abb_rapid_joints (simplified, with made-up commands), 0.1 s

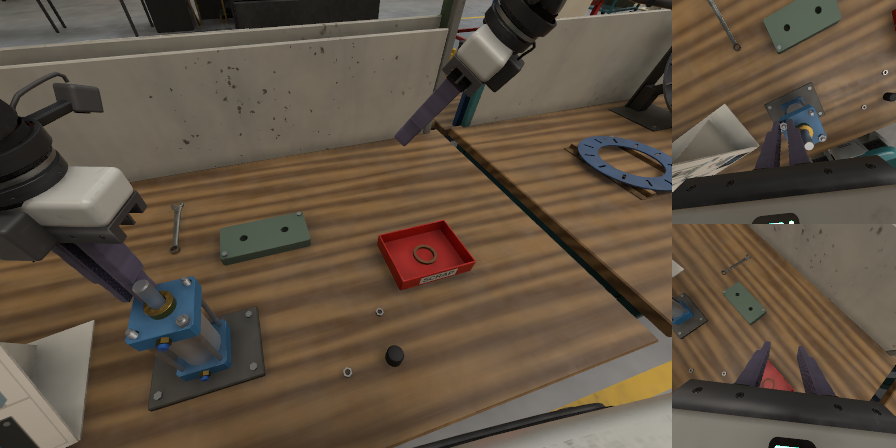R joints 123 57 -109 99 -69 67 -6, 539 -226 259, 35 35 -87, 70 -71 0, 50. L joints 129 47 -115 122 115 -82 55, 360 189 190, 0 0 -100, -22 -98 0, 12. Torso joints 365. Base. Camera 147 -16 493, 66 -14 -74, -20 -98 0
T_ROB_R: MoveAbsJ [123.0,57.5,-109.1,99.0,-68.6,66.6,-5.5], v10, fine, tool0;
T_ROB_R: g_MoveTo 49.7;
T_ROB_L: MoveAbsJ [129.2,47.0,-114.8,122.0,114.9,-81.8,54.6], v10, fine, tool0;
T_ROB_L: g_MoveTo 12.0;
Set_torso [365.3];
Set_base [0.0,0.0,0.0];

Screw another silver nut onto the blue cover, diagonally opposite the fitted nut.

T_ROB_R: MoveAbsJ [123.0,57.5,-109.1,99.0,-68.6,66.6,-5.6], v10, fine, tool0;
T_ROB_L: MoveAbsJ [126.0,47.6,-110.9,121.8,113.5,-84.1,28.8], v200, fine, tool0;
T_ROB_L: g_MoveTo 0.0;
Set_base [0.1,0.0,0.0];
